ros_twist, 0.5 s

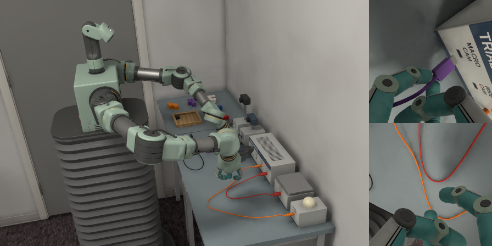R 479 -392 139, 16 44 -89, -30 -83 -46, 31, tips 0 28 102, 18 10 147, -18 10 147. L 612 -104 45, 49 -1 -87, 87 0 49, 14, tips 0 -28 100, 9 -2 145, -8 -1 144. Base. Camera 123 -1620 1033, 14 88 -46, 98 -19 -7

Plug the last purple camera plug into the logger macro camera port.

right_twist: {linear: {x: 0.000, y: 0.000, z: 0.000}, angular: {x: 0.00, y: 0.00, z: 0.00}}
right_gripper: {position: 0.030}
right_thumb: {thumb_x: 0.000, thumb_y: 0.000, thumb_z: 0.000}
right_index: {index_x: 0.000, index_y: 0.000, index_z: 0.000}
right_middle: {middle_x: 0.000, middle_y: 0.000, middle_z: 0.000}
left_twist: {linear: {x: 0.019, y: 0.003, z: -0.003}, angular: {x: -0.01, y: -0.04, z: -0.01}}
left_gripper: {position: 0.000}
left_thumb: {thumb_x: 0.000, thumb_y: 0.000, thumb_z: 0.000}
left_index: {index_x: 0.000, index_y: 0.000, index_z: 0.000}
left_middle: {middle_x: 0.000, middle_y: 0.000, middle_z: 0.000}
cmd_vel: {linear: {x: 0.000, y: 0.000}, angular: {z: 0.000}}
